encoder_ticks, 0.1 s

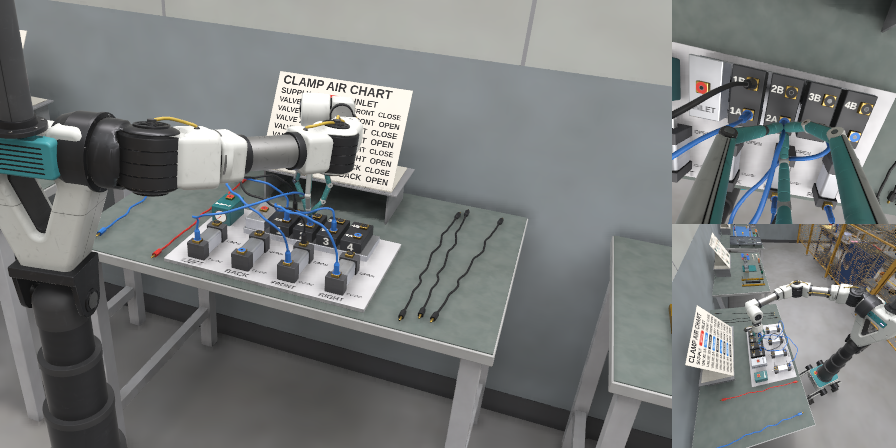R joints 78 47 -83 59 -96 84 -50, 642 -356 953, 0 1 -100, -46 -89 -1, 4, tips 0 -8 200, 7 3 199, -7 4 199. Torso joints 457. Base. Camera -934 -678 1803, 86 14 -48, 18 -98 5
2931,2581,1108,2721,952,3002,1476,4,0,-8,200,7,3,199,-7,4,199,457,0,0,2048

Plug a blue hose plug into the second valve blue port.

2927,2581,1107,2719,951,2997,1473,0,0,0,197,-2,-1,196,3,-2,196,457,0,0,2048
